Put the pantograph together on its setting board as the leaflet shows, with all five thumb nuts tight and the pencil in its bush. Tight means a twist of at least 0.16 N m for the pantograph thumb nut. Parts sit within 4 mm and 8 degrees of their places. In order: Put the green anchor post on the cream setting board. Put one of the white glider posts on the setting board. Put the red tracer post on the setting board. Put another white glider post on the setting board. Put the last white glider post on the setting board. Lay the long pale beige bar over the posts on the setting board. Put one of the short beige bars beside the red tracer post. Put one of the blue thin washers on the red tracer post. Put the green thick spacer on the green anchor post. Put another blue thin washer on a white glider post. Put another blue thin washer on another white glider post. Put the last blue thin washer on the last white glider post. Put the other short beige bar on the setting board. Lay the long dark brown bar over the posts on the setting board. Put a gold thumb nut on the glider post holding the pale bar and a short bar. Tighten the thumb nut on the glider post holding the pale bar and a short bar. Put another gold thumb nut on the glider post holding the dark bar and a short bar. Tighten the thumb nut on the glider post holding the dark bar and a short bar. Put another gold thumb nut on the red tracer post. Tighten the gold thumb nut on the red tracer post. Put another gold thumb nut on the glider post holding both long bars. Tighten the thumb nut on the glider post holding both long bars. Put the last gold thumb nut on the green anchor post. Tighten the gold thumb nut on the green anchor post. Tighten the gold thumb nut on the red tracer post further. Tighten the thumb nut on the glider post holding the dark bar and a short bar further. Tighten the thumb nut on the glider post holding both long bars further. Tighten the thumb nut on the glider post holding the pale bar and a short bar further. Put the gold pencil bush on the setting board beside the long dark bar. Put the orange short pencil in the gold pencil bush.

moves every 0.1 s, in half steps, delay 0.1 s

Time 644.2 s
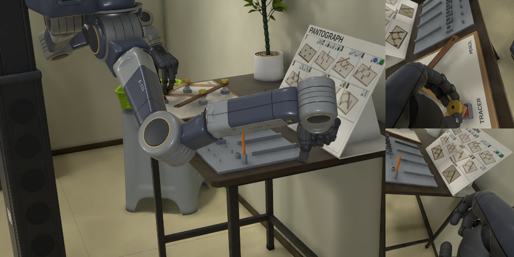C520 R549627557492595529532475591016t518525607i517568608m506543574r490540566l478539560e480609541 L464645762499600499436500577016t515470624i524439626m505440625r490457555l478458551e382601754

L498500500500552500500
L498500502500552500500
L498500502500552500500
L498498500502550500500e544476516
L498498500502530500500
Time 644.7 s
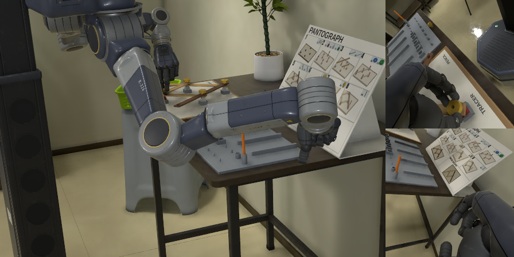C520 R549627557492595529532475591016t518525607i517568608m506543574r490540566l478539560e480609541 L463645762499600499485501599016t515470624i524439626m505440625r490457555l478458551e394595760

L498500502500510500500
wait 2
Lt501479493i497513495m500509496
Lt500493498i499504499m500503499
Lt500501500i500499500m500499500
Lt500502500i500498500m500498500
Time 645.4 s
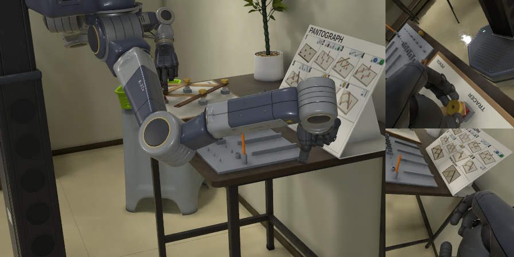C520 R549627557492595529532475591016t518525607i517568608m506543574r490540566l478539560e480609541 L463645762499600500494500600017t515471624i524438626m505439625r490457555l478458551e397593761

Lt500503500i500497500m500497500
Lt500504500i500497500m500497500
Lt500508500i500490499m500490500r500502504l500502504
Lt500506500i500492499m501491499r500501503l500501503
L498498498i500495500m501494500r500502507l501502506
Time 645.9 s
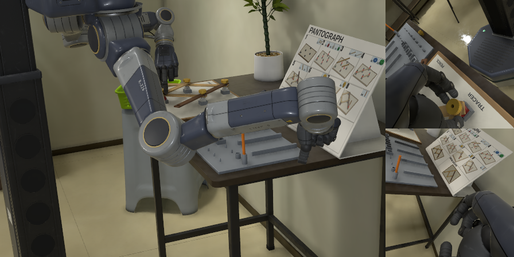C520 R549627557492595529532475591016t518525607i517568608m506543574r490540566l478539560e480609541 L463645762499600500494500600031t515477624i524430625m505431625r490458557l478459552e397593761

Lt500501500r500501503l501501503
L498498500500494500500r500503504l500500502
L498500500500460500500r500501503l500500502
L498502500500422500500r500501503e433528477
L498500500500404500500
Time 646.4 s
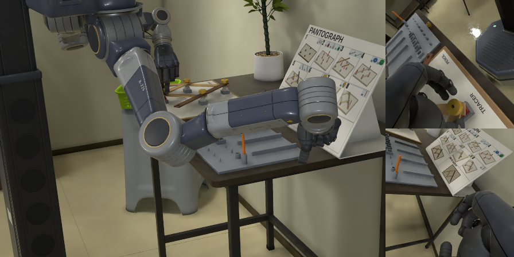C520 R549627557492595529532475591016t518525607i517568608m506543574r490540566l478539560e480609541 L463645762499600500474500596037t515479624i524428626m506427625r490461564l478460557e394595760

L498498500500402498500r500500502l500500502
L498498500500402498500r500499501e422534451
L498498500500402500500r500499501
L498500498500402500500
L498500498500400498500
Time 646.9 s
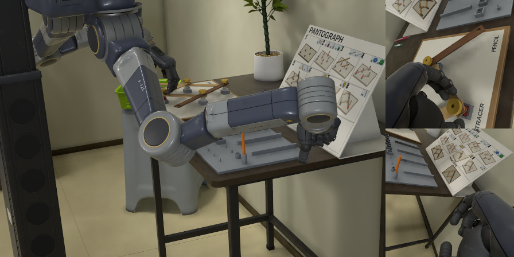C520 R549627557492595529532475591016t518525607i517568608m506543574r490540566l478539560e480609541 L464645762499600499407499537037t515479624i524428626m506427625r490460566l478460559e373604749

L498498498500400500500l501501500e463524457
L498498498500402500500
L500500500500402500500
L500500502500402500500
L500500502502400500500
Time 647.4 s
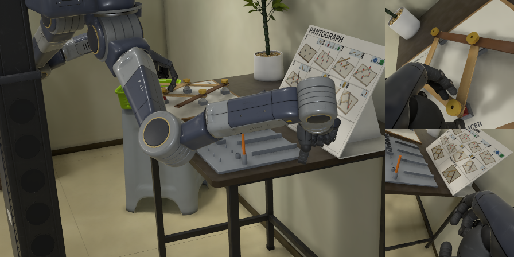C520 R549627557492595529532475591016t518525607i517568608m506543574r490540566l478539560e480609541 L465645762500600499414500448037t515479624i524428626m506427625r490460566l479461559e366613737

L498500500502406500500
L498500500500440500500
L496500501500478502500
L496502501
Lt500497501i500506500m500504500
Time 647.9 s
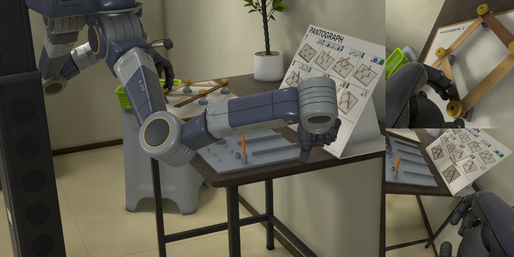C520 R549627557492595529532475591016t518525607i517568608m506543574r490540566l478539560e480609541 L466644763501600500454500411037t515479624i524428626m506427625r490460566l479461559e378622735

Lt500496501m500505500
Lt500496500i500507500m500505500
Lt500494500i500507500m500505500
Lt500494500i500507500m500505500
Li500507500m500505500
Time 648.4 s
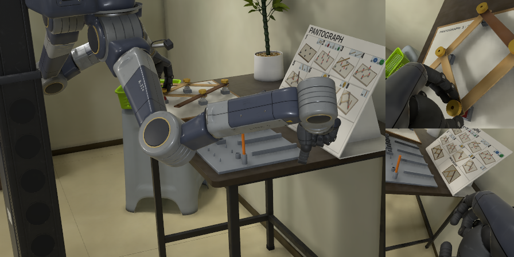C520 R549627557492595529532475591016t518525607i517568608m506543574r490540566l478539560e480609541 L466645763501600500453500412023t515474625i524437626m506434625r490460566l479461559e378622735

Li499503500m500505500
Lt500500499i499501499m500505500
Lt500491498i499506498m500503499
Lt501480494i498512496m500507496r500500497l500499498
Lt502476492i498514496m499509495l501500497
Lr500500497
Lr500500497l501500497
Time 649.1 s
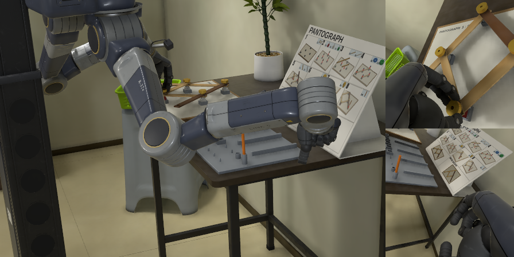C520 R549627557492595529532475591016t518525607i517568608m506543574r490540566l478539560e480609541 L466645763501600500453500412017t515471624i524440626m506438625r490460564l479461558e378622735

Lr500500497
Li497513495l500500498
Lr500500497l500500498
hold
Lr500499497l500499498
hold
L496500501
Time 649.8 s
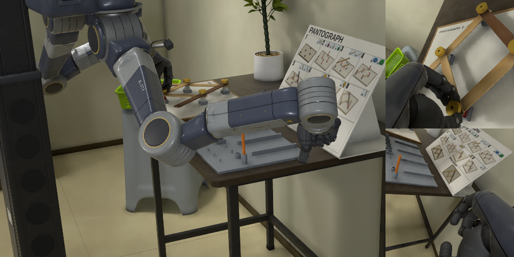C520 R549627557492595529532475591016t518525607i517568608m506543574r490540566l478539560e480609541 L466645763501600500453500412016t515470624i524440626m505438625r491460558l479460553e378622735

Lr499499499l500499499
hold
Lt502476491i497514494m500511495l500499499
Lt502473490i497516494m500512495r500499499l500499499
Lt502470488i496517493m500513493
L496500501500512500500m500513494r500499499
L496500501500534500500r500499499
L496498501500548500500
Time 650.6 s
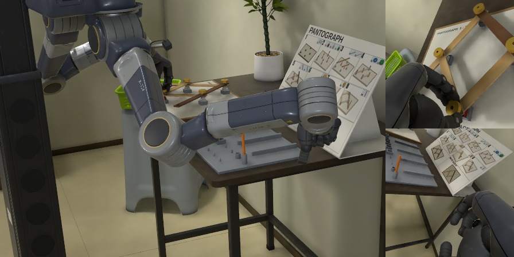C520 R549627557492595529532475591016t518525607i517568608m506543574r490540566l478539560e480609541 L466645763501600500447500415016t515470624i524440626m506438625r490458556l478458551e377622735

L495498503500552500500e458468506
L495500503500554500500
L496500501500554500500
L496500501500554500500
L497500504498554500500
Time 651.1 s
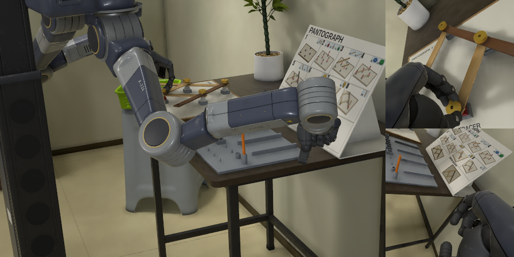C520 R549627557492595529532475591016t518525607i517568608m506543574r490540566l478539560e480609541 L465645762500600500414499450013t516468624i523441626m506439624r490457555l478458551e368614736

L497500504498554498500
L497500504500554498500
L497500504500554498500e500470524
L498500502500554500500t499471488i497519493
L498500502500554500500
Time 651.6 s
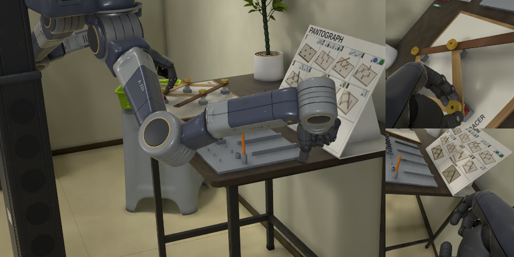C520 R549627557492595529532475591016t518525607i517568608m506543574r490540566l478539560e480609541 L465645762500600499400500497015t518469624i523439626m505439624r490457555l478458551e365606741

L498500502500554500500
L497500504500554500500t497471488
L498500502500554500500
L498500502500554498500
L498500502500556500500e539480532
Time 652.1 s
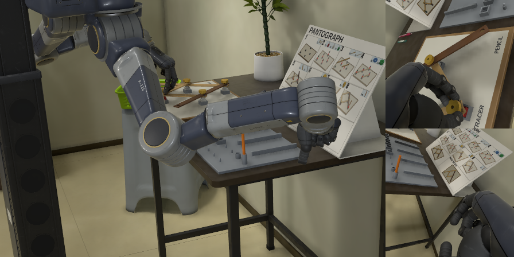C520 R549627557492595529532475591016t518525607i517568608m506543574r490540566l478539560e480609541 L464645761499600499409499541015t517469624i524439626m505438625r490457555l478458551e371603748

L500500502500556500500
L500500502500554500500
L500500502500546500500
L500500502500532500500t497472488
L500500502500522500500e520486514
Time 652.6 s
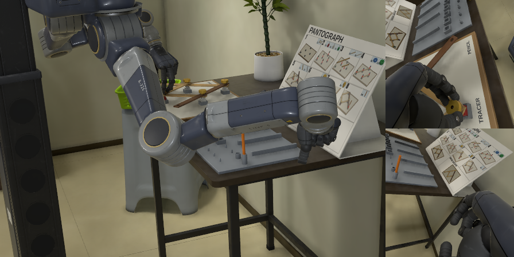C520 R549627557492595529532475591016t518525607i517568608m506543574r490540566l478539560e480609541 L463645761499600499440500580015t517469624i524439626m505438625r490457555l478458551e381599755

L500500502500520500500
L498500500500500500500
Lt496471488
hold
hold
